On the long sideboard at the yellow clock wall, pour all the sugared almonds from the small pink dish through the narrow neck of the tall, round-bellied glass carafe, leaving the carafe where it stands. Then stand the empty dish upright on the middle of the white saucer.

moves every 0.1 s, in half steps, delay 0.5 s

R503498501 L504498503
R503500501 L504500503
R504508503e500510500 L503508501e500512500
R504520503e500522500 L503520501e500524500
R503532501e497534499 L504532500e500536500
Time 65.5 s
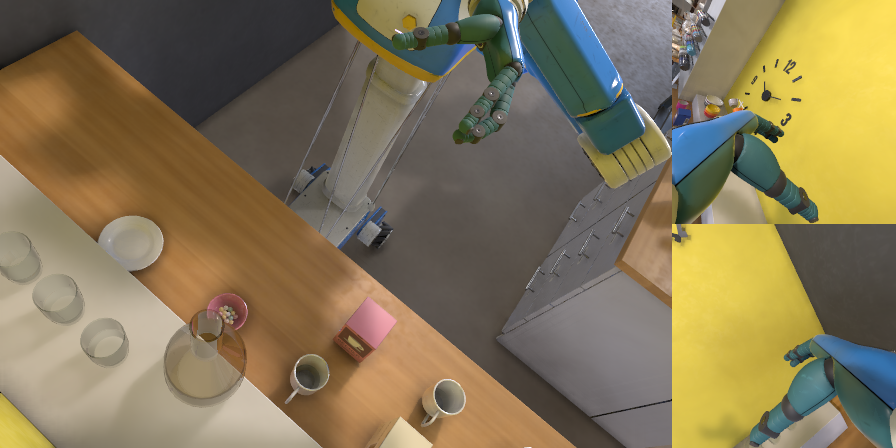C560 R457618457511529405401492486096t515488623i521606624m504606625e472677551 L546591344416517449447496585096t515512623i521394624m504394625e637626364

R503540501e500544500 L503540501e500544500
R503550501e504552500 L503550501e502550499
R503552501e507554501 L503554501e502552499
R503546501e504550500 L504548503e502548499
R504536503e500540500 L504536503e500540500
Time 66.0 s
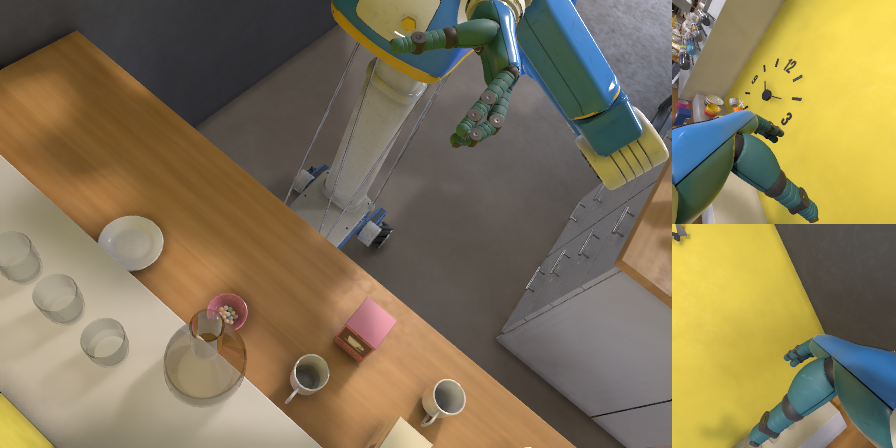C560 R457620458511529405401492486096t515488623i521606624m504606625e472680551 L546594344416517449447496585096t515512623i521394624m504394625e638629364

R504534503e497538499 L504534503e498538501
R504538503e498540501 L503536501e500542500
R503542501e500544500 L503542501e500546500
R503540501e500542500 L503540501e500544500
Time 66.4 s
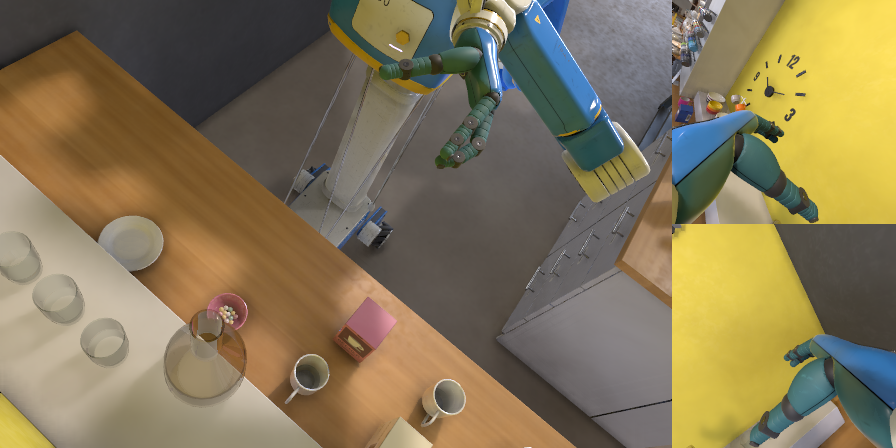C560 R456632457511529405401492487096t515488623i521606624m504606625e473692551 L546605344416517449447496585096t515512623i521394624m504394625e638641364

R503536501e497538499 L503536501e500542500
R503538501e497540499 L504538503e498542501
R503540501e497544499 L505542502e500546500
R504544503e500546500 L504544503e500548500
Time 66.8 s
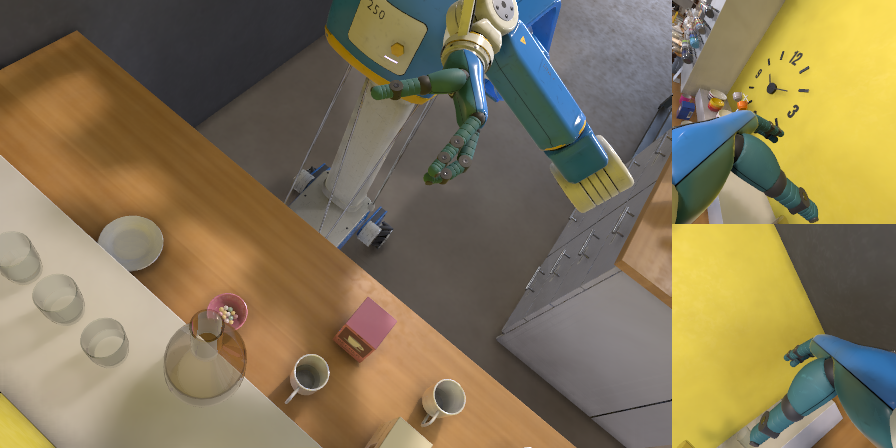C560 R457640458511529405401492487096t515488623i521606624m504606625e473701551 L546613344416517449447496585096t515512623i521394624m504394625e638649364

R504544503e500548500 L503544501e500548500
R503544501e500546500 L503544501e500546500
R503540501e497542499 L503542501e500546500
R503540501e498542501 L503540501e497546499
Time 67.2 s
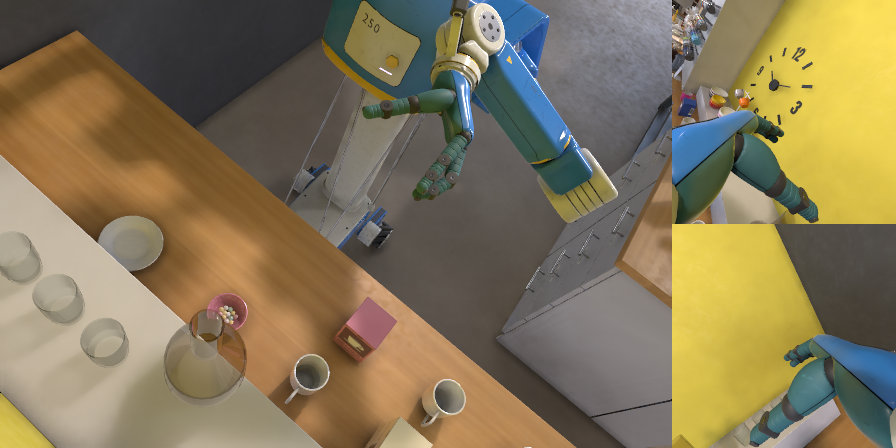C560 R457648457511529405401492486096t515488623i521606624m504606625e473707551 L546621344416517449447496585096t515512623i521394624m504394625e638655364

R503540501e500542500 L503540501e497544499
R503536501e497538499 L503534501e498540501
R504526503e492528497 L504526503e496534500
R504512503e493516499 L504514503e496522500
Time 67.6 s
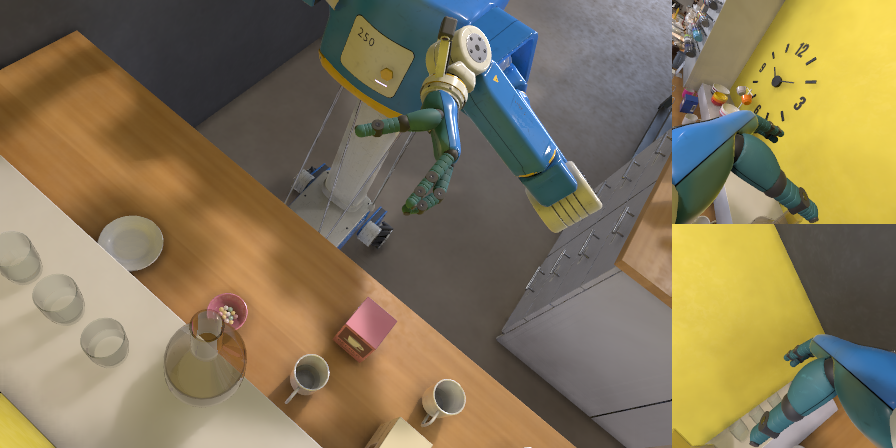C560 R457657458511529405401492486096t515488623i521606624m504606625e473717551 L546631344416517449447496585096t515512623i521394624m504394625e638665364

R503502501
hold
hold
hold
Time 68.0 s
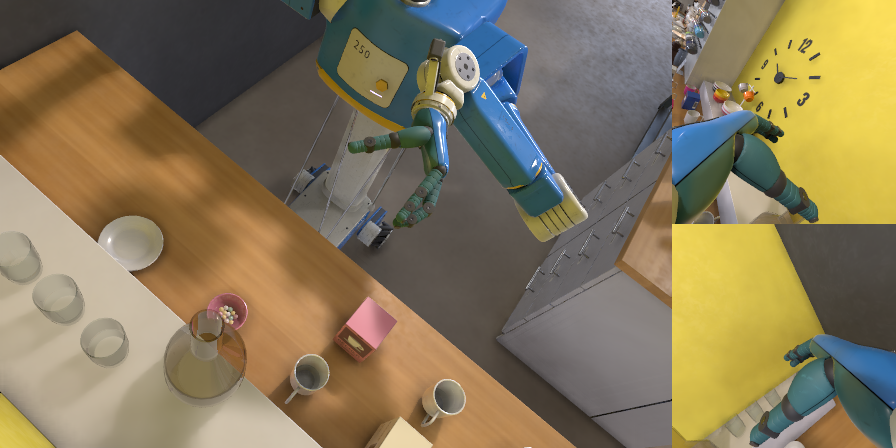C560 R457667457511529405401492486096t515488623i521606624m504606625e472727551 L546640344416517449447496585096t515512623i521394624m504394625e638675364

hold
L500514500
L496532502501502497500
L490556502504502494500
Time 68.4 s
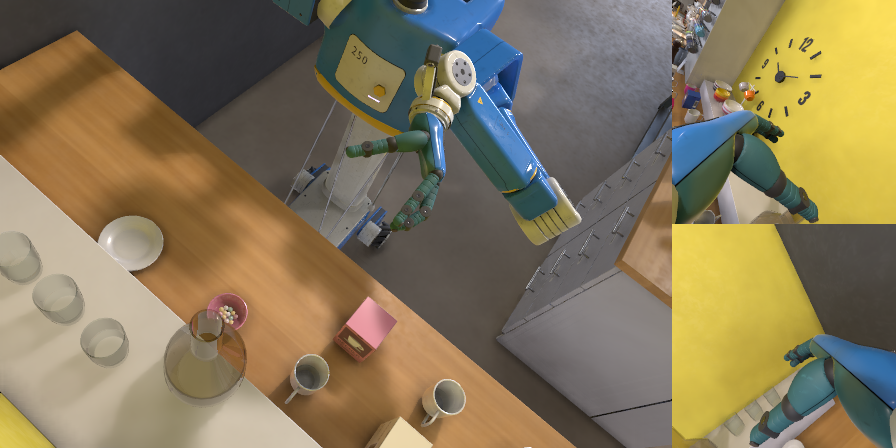C560 R457668457511529405401492486096t515488623i521606624m504606625e472727551 L546641344416517449447496585096t515512623i521394624m504394625e637676364

L485574505505502491500
L480596505504504489500e504538498
L478608506504504489500e511538499
L478612506506504489500
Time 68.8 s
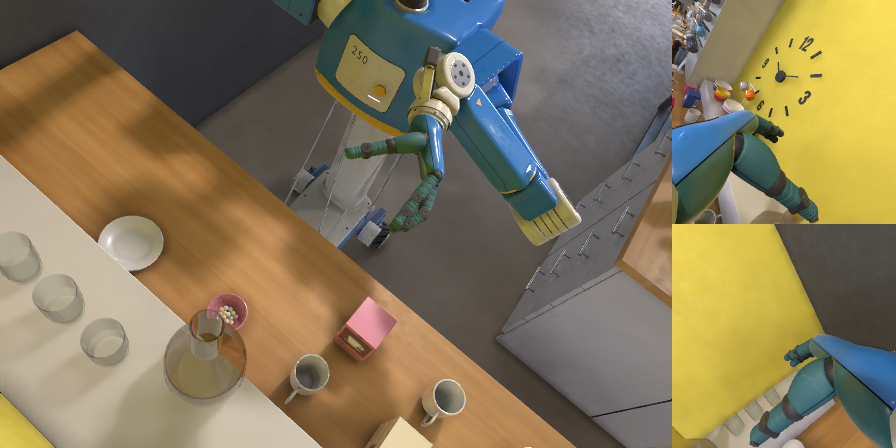C560 R457668457511529405401492486096t515488623i521606624m504606625e472727551 L546643344416518449447496585096t515512623i521394624m504394625e638677364

L479610508506504489500
L479610508505506487500
L479612508505506487500e496546502
L478612506506504489500e490544502
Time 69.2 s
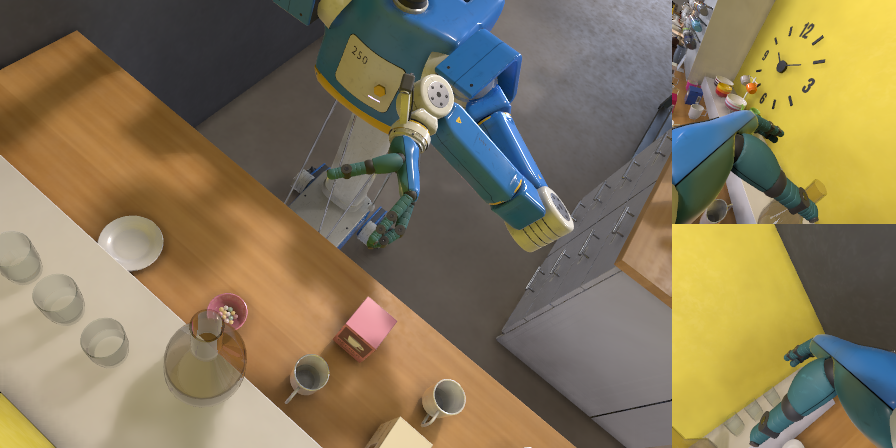C560 R457668457511529405401492486096t515488623i521606624m504606625e472727551 L542661345416524451449497586096t515512623i521394624m504394625e638683364

L479612508506504489500e488546503
L479610508506504489500e486548504
L477612507506504489500e484564508
L476612505506504489500e482576513
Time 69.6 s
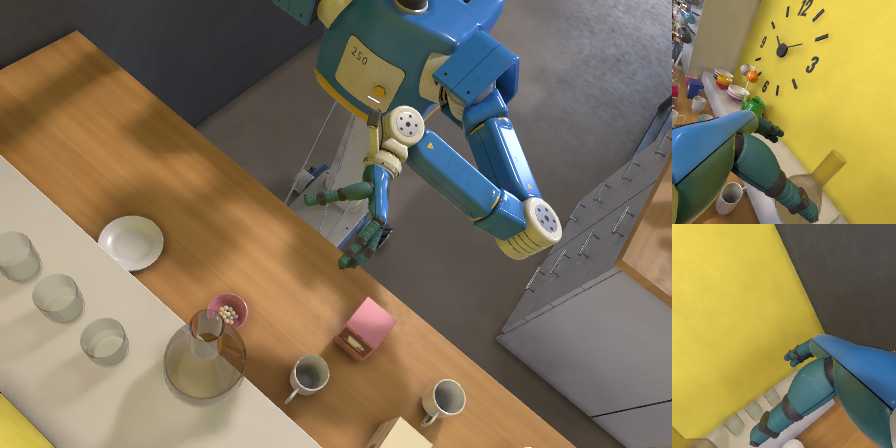C560 R457668457511529405401492487096t515488623i521606624m504606625e471727551 L537684346417533455452498588096t515512623i521394624m504394625e638693363

L478610506505506487500
L478608506505506487500
L478610504506504489500e482572524
L476610505506504489500
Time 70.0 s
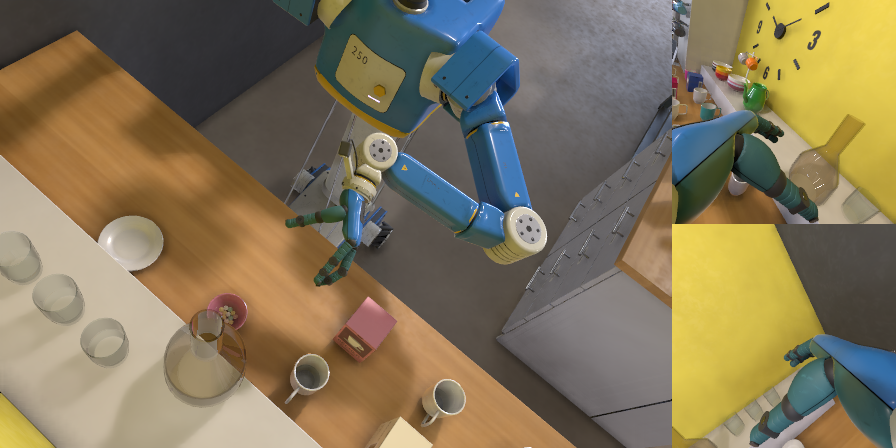C560 R457668457511529405401492486096t515488623i521606624m504606625e472727551 L531711348419543459454499589096t515512623i521394624m504394625e635706364

L475612503506504489500
L474610501506504489500e475542518
L474608501506504489500e472536515
L476596500504504489500e474530515
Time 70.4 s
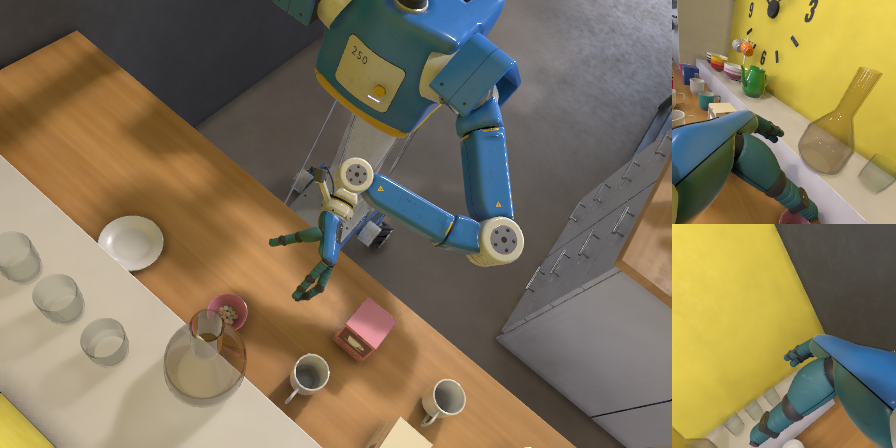C560 R457668457511529405401492486096t515488623i521606624m504606625e472727551 L527731348422550463457500590096t515512623i521394624m504394625e633716367

L478584501505504491500e474528515
L485560501504502494500e480518509
L491540500502502495500
L497516499
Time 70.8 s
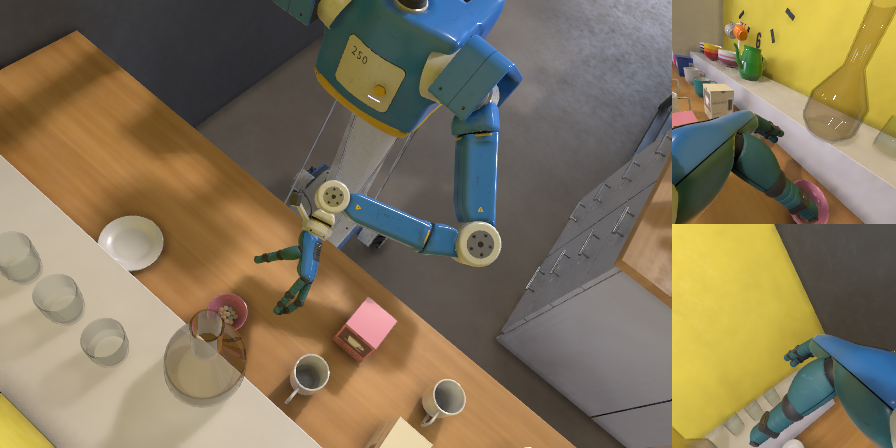C560 R457668457511529405401492487096t515488623i521606624m504606625e472727551 L521755349426558467460500591096t515512623i521394624m504394625e629728372

hold
hold
L503496501
hold
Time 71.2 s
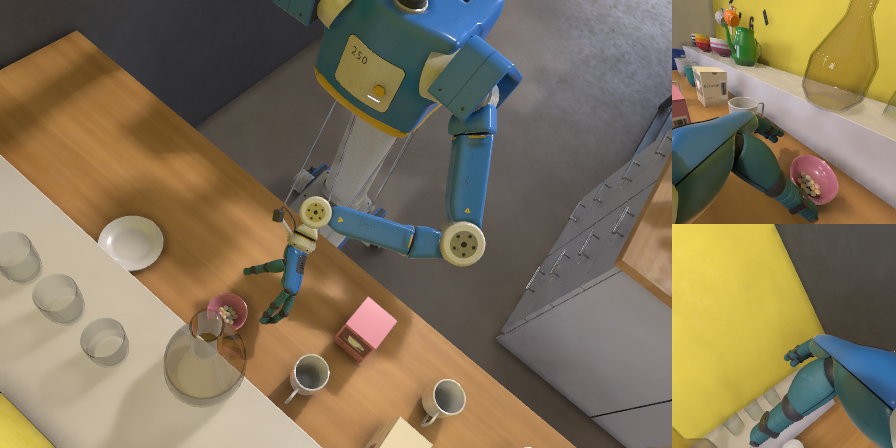C560 R456668457511529405401492486096t515488623i521606624m504606625e472727551 L517771349429563470462500592096t515512623i521394624m504394625e623734375

hold
L503496501
L504494500
L504494500
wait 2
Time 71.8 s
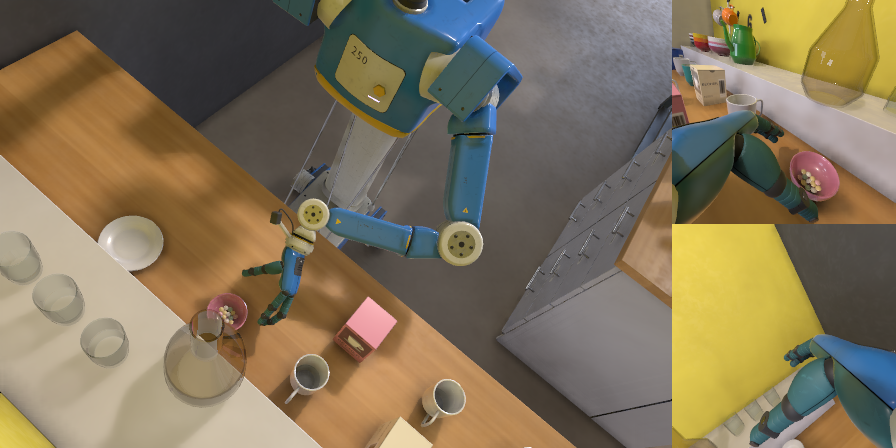C560 R457668457511529405401492486096t515488623i521606624m504606625e472727551 L517773349429564471462500593096t515512623i521394624m504394625e623735375

L494506496
L486516493
L474526488
L466532485501500502500
L464534484
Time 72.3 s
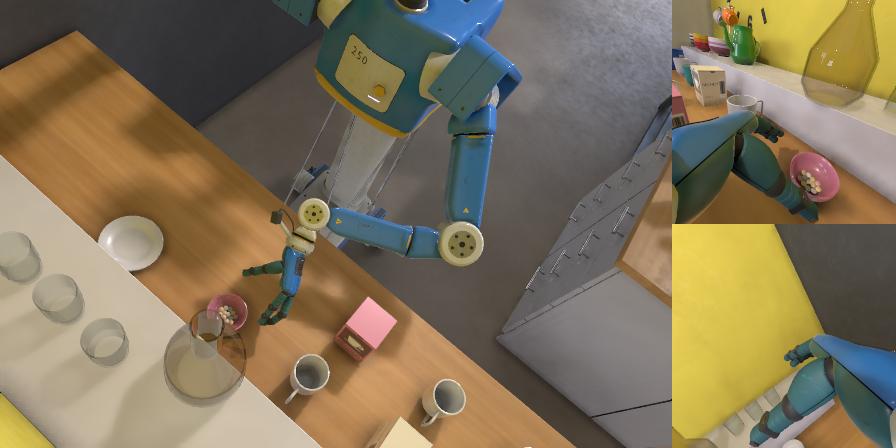C560 R457668457511529405401492486096t515488623i521606624m504606625e472727551 L517772349429564471462500593096t515512623i521394624m504394625e623734375

L466530485
L472524487
L478518491e474522521
L484514494
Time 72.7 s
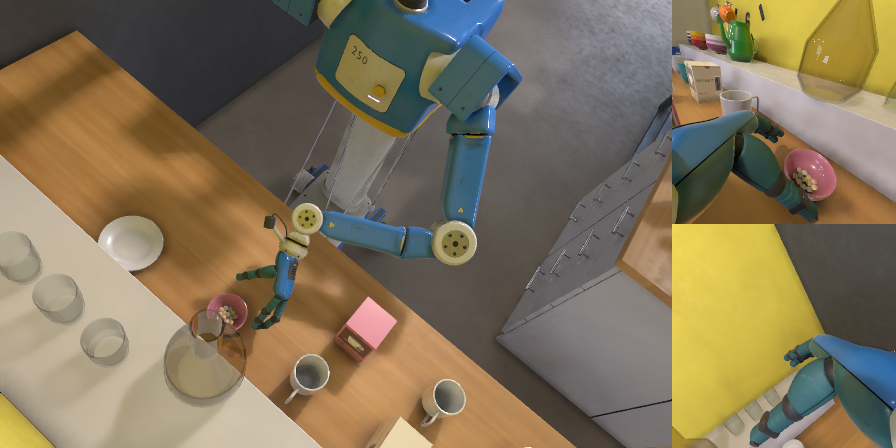C560 R457668457511529405401492487096t515488623i521606624m504606625e472727551 L513777347429564471462500593096t515512623i521394624m504394625e620736376

L489512496
L496504495
hold
hold
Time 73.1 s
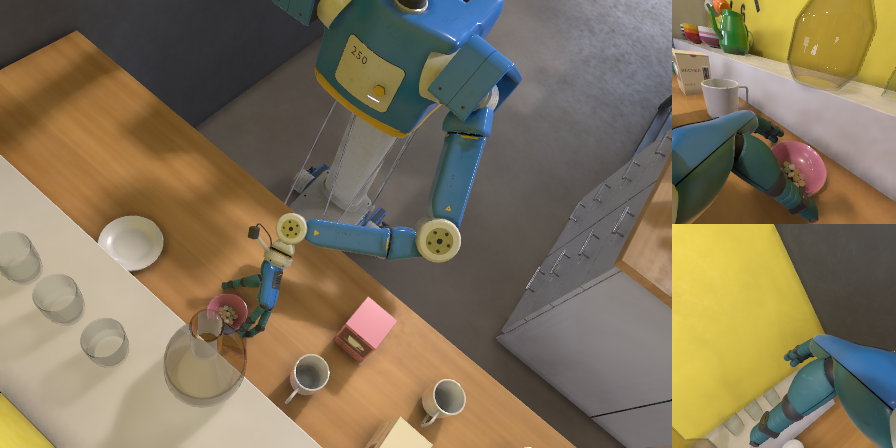C560 R456668457511529405401492487096t515488623i521606624m504606625e472727551 L505783344429564471462500593096t515512623i521394624m504394625e612739378

Lt500496501i500505501m500505500
hold
Lt500496501i500507501m500505500
Lt500494500i500506500m500505500
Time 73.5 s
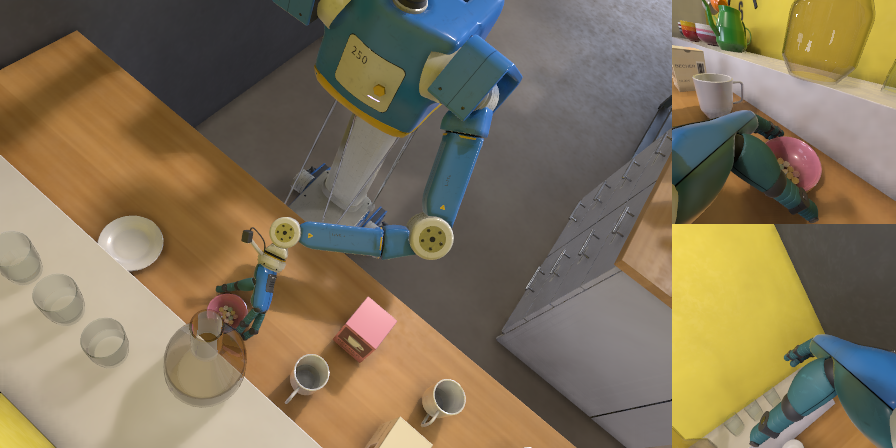C560 R456668458511529405401492487096t515488623i521606624m504606625e472727551 L503786343429564471462500593096t515512623i521394624m504394625e609741381

Lt500494500i499500500m500505500
Lt500495500i500498500m500505500
Lt500501500m500505500
Lm500505500
Lm500505500
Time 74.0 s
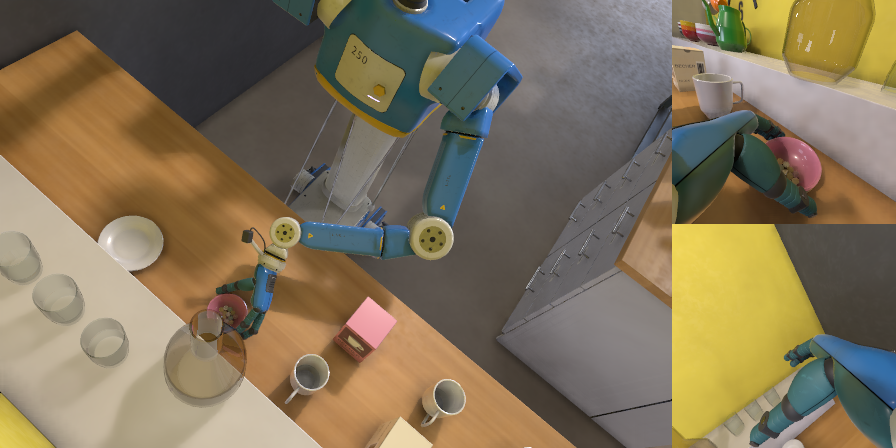C560 R457668457511529405401492486096t515488623i521606624m504606625e472727551 L503785343429564471462500593094t515508624i521400625m504399625e609741381

Lt500493501i500503501m500501500
Lt500486501i500507501m500502500
Lt500480502i500511502m500504500
Lm500507500
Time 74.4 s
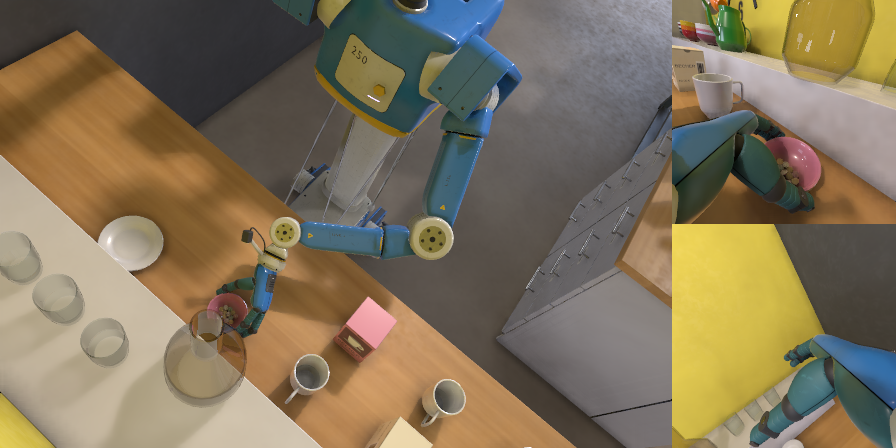C560 R456668458511529405401492486096t515488623i521606624m504606625e472727551 L503785343429564471462500593087t515504624i521400625m504405625e609741381

Lt501483501i499511501m500508500
hold
L503496501i499510501
L507486506
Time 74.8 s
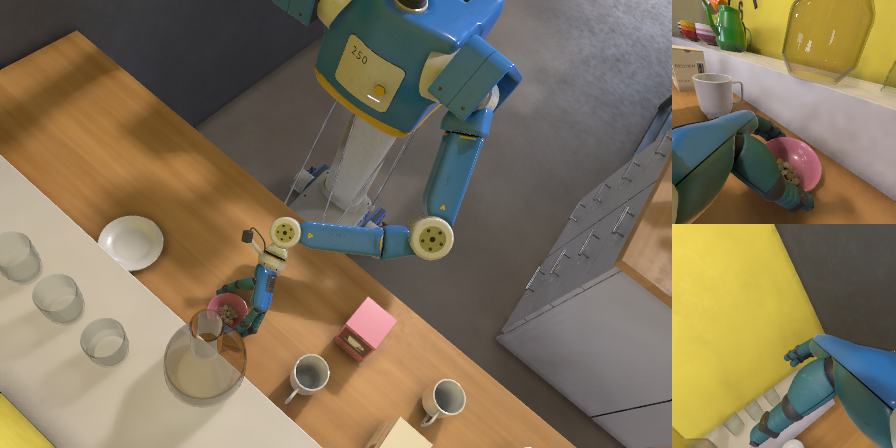C560 R456668458511529405401492486096t515488623i521606624m504606625e472727551 L503785343429564471462500593083t515502624i521402626m504406625e609741381

L512472512500502500500
L519452517500504500500
L525434521498506501500e531480481
L528414522498508501500e536470474
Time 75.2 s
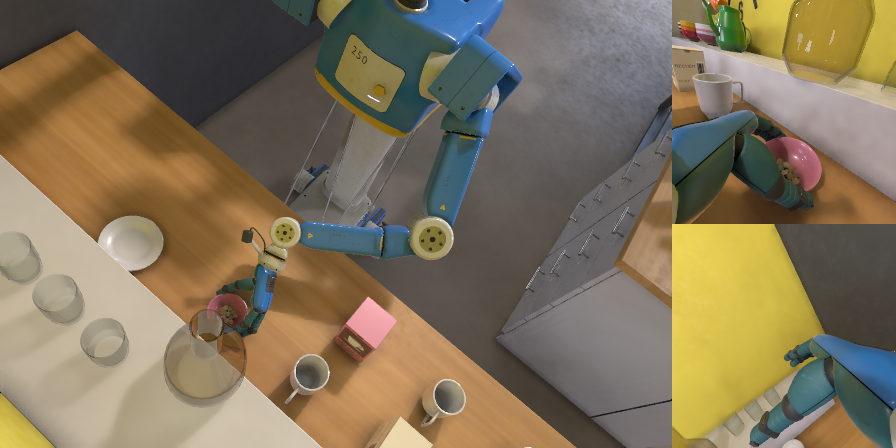C560 R457668457511529405401492486096t515488623i521606624m504606625e472727551 L503786343429564471462500593081t515502625i521404626m504407625e609741381

L529398519500508500500e537462470
L528386513500510500500e534454469
L528382507500510500500e532448469
L523380498500510500500e528444469
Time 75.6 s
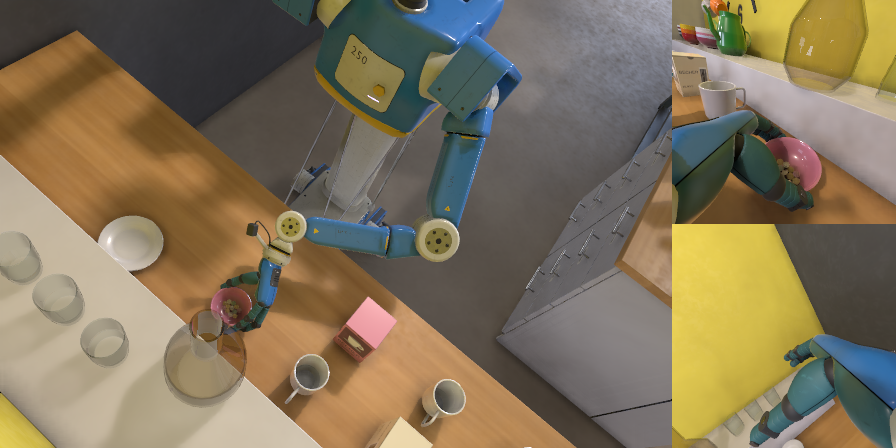C560 R456668457511529405401492486096t515488623i521606624m504606625e472727551 L505779346428564472464500593081t515502625i521404626m504407625e612740380

L520380491500510500500e521440470
L517378483499510498500e517436470
L514380478498510496500e511432473
L510380473494510492500t500483501m501507500e503428474
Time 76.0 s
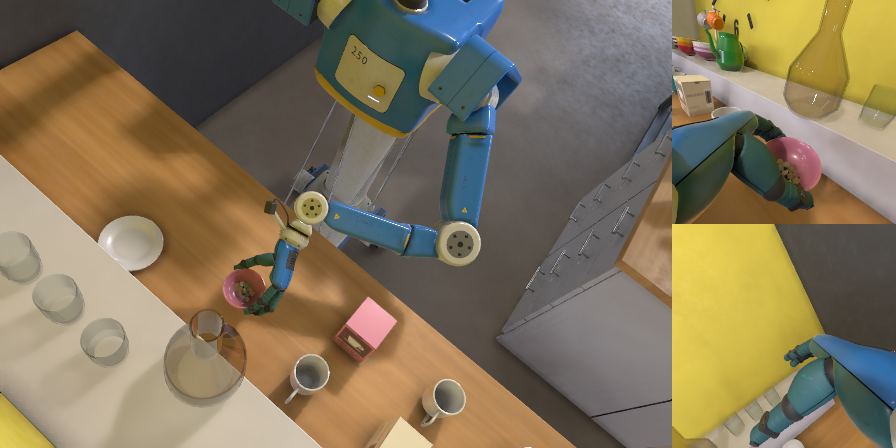C560 R456668457511529405401492486096t515488623i521606624m504606625e472727551 L511756349426564477470500596081t515502625i521404626m504407625e622730372

L507378468490510487500e493422477
L503382463486510480500e488422479
L501382460484510476500e481420483
L497386455481510474500e472422487
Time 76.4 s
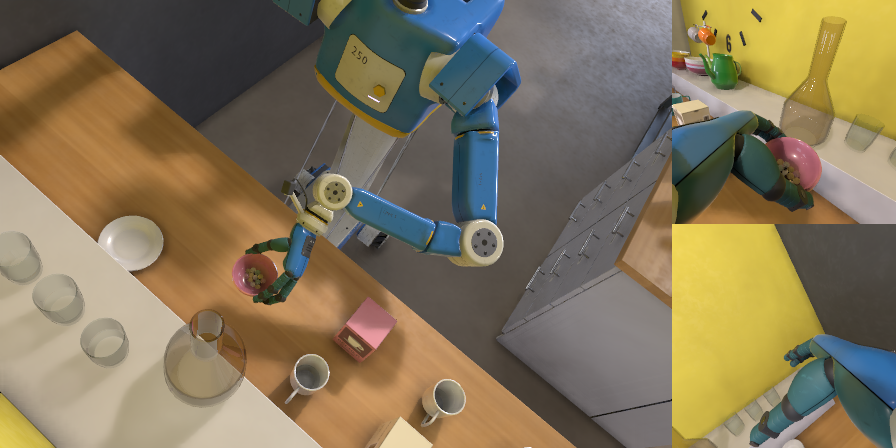C560 R457668457511529405401492486096t515488623i521606624m504606625e472727551 L514735347426564481476500597081t515502625i521404626m504407625e625721368

L495388452478510473500e467424491
L491394447476508472500e466424494
L488400442476508472500
L484406433475508470500
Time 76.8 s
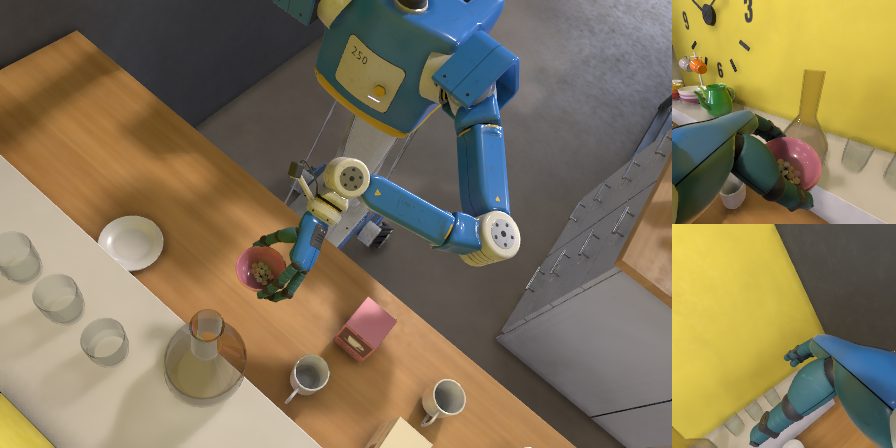C560 R457668457511529405401492487096t515488623i521606624m504606625e472727551 L515712340432571482484510598081t515502625i521404626m504407625e624706363

L478414424476510472500
L472432416475510474500
L467452416479510479500
L471472423482508484500
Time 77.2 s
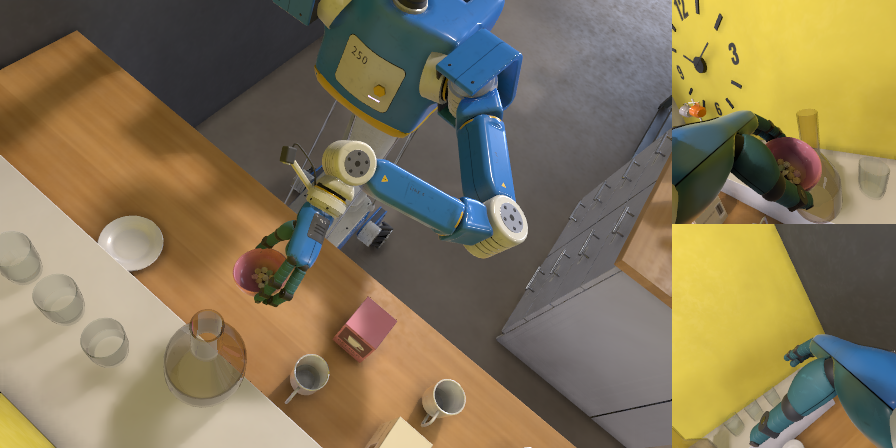C560 R457668457511529405401492487096t515488623i521606624m504606625e472727551 L513691329446580474494527596081t515502625i521404626m504407625e618690361

L474490435486506489500e458486509
L482500453489504492500
L490502469
L496502486496502500500
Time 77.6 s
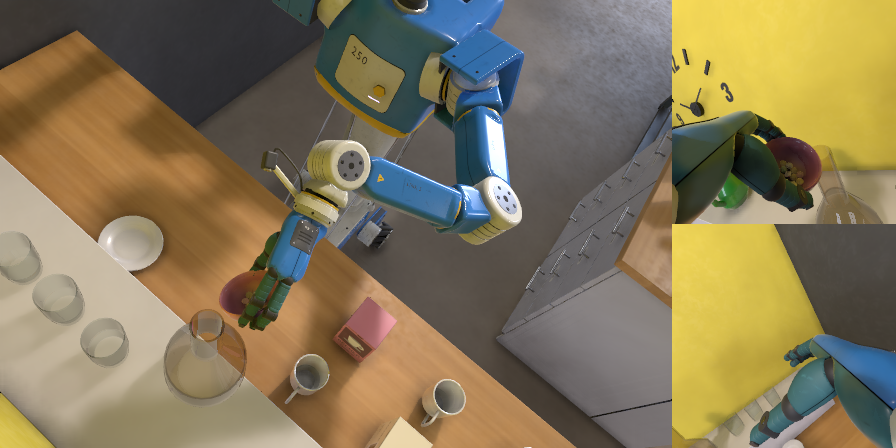C560 R457668457511529405401492487096t515488623i521606624m504606625e472727551 L508676313460584464508543590081t515502625i521404626m504407626e609678362

hold
L504498500
hold
hold
